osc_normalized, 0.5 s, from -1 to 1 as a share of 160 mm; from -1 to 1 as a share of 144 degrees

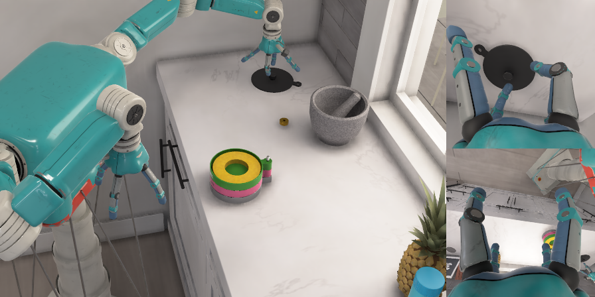R 350 -232 360, 0 0 -100, 0 100 0, 126, tips 0 -73 123, 72 0 123, 0 72 123, -72 0 123. L 378 709 89, 4 3 -100, 5 -100 -2, 47, tips 0 30 123, 93 0 112, 0 -30 123, -96 0 109. Base. Camera 839 -1039 1284, -25 71 -66, 94 35 2

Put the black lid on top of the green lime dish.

[0.000, 0.000, 0.000, 0.000, 0.000, 0.000, -1.00, 0.000, 0.000, 0.000, 0.000, 0.000, 0.000, 0.000, 0.000, 0.000, 0.000, 0.000, 0.000, -0.016, 0.290, -0.094, 0.007, -0.003, 0.087, 0.27, 0.000, 0.000, 0.000, 0.000, 0.000, 0.000, 0.000, 0.000, 0.000, 0.000, 0.000, 0.000, 0.000, 0.000, 0.000]
